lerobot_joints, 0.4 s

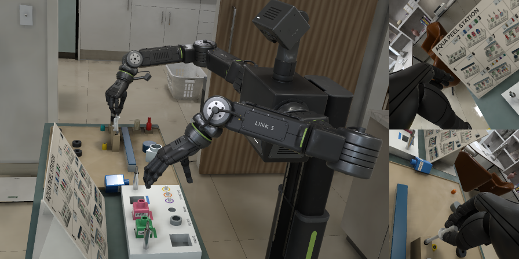R joints 105 78 -111 93 118 -55 -45, 502 -384 167, 0 0 -100, 65 76 0, 5, tips 13 30 105, 20 47 105, 5 47 106, -8 33 52, -18 33 47. L joints -5 104 18 123 86 -64 41, 453 343 290, 0 0 -100, -100 0 0, 81, tips 13 10 103, 18 -89 104, 3 -90 105, -11 -90 102, -24 -88 86. Torso joints 781. Base. Camera 676 1289 836, -25 -89 -39, -97 23 11
{"right_j1.pos": 105.1, "right_j2.pos": 78.4, "right_j3.pos": -110.7, "right_j4.pos": 92.6, "right_j5.pos": 118.1, "right_j6.pos": -55.3, "right_j7.pos": -45.0, "right_grip.pos": 6, "right_thumb_x.pos": 12.9, "right_thumb_y.pos": 29.9, "right_thumb_z.pos": 104.7, "right_index_x.pos": 19.7, "right_index_y.pos": 47.2, "right_index_z.pos": 105.4, "right_middle_x.pos": 5.2, "right_middle_y.pos": 47.4, "right_middle_z.pos": 105.8, "right_ring_x.pos": -7.9, "right_ring_y.pos": 33.4, "right_ring_z.pos": 51.6, "right_little_x.pos": -18.1, "right_little_y.pos": 33.2, "right_little_z.pos": 46.8, "left_j1.pos": -4.7, "left_j2.pos": 103.9, "left_j3.pos": 18.4, "left_j4.pos": 123.0, "left_j5.pos": 85.6, "left_j6.pos": -64.2, "left_j7.pos": 41.2, "left_grip.pos": 100, "left_thumb_x.pos": 12.6, "left_thumb_y.pos": 10.3, "left_thumb_z.pos": 103.3, "left_index_x.pos": 17.7, "left_index_y.pos": -89.0, "left_index_z.pos": 104.3, "left_middle_x.pos": 3.3, "left_middle_y.pos": -89.5, "left_middle_z.pos": 105.3, "left_ring_x.pos": -10.6, "left_ring_y.pos": -90.1, "left_ring_z.pos": 102.1, "left_little_x.pos": -23.7, "left_little_y.pos": -87.9, "left_little_z.pos": 85.7, "t1.pos": 780.5, "forward.pos": 0.0, "left.pos": 0.0, "turn_left.pos": 0.0}

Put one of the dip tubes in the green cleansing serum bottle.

{"right_j1.pos": 106.1, "right_j2.pos": 78.5, "right_j3.pos": -109.8, "right_j4.pos": 92.8, "right_j5.pos": 117.8, "right_j6.pos": -57.1, "right_j7.pos": -43.9, "right_grip.pos": 0, "right_thumb_x.pos": 12.9, "right_thumb_y.pos": 37.2, "right_thumb_z.pos": 102.7, "right_index_x.pos": 19.0, "right_index_y.pos": 44.2, "right_index_z.pos": 104.4, "right_middle_x.pos": 5.5, "right_middle_y.pos": 43.5, "right_middle_z.pos": 104.2, "right_ring_x.pos": -8.9, "right_ring_y.pos": 34.7, "right_ring_z.pos": 50.1, "right_little_x.pos": -18.1, "right_little_y.pos": 34.2, "right_little_z.pos": 45.9, "left_j1.pos": -4.7, "left_j2.pos": 103.9, "left_j3.pos": 18.4, "left_j4.pos": 123.0, "left_j5.pos": 85.6, "left_j6.pos": -64.2, "left_j7.pos": 41.2, "left_grip.pos": 100, "left_thumb_x.pos": 12.6, "left_thumb_y.pos": 10.3, "left_thumb_z.pos": 103.3, "left_index_x.pos": 17.7, "left_index_y.pos": -89.0, "left_index_z.pos": 104.3, "left_middle_x.pos": 3.3, "left_middle_y.pos": -89.5, "left_middle_z.pos": 105.3, "left_ring_x.pos": -10.6, "left_ring_y.pos": -90.1, "left_ring_z.pos": 102.1, "left_little_x.pos": -23.7, "left_little_y.pos": -87.9, "left_little_z.pos": 85.7, "t1.pos": 780.5, "forward.pos": -0.2, "left.pos": -0.1, "turn_left.pos": 0.0}
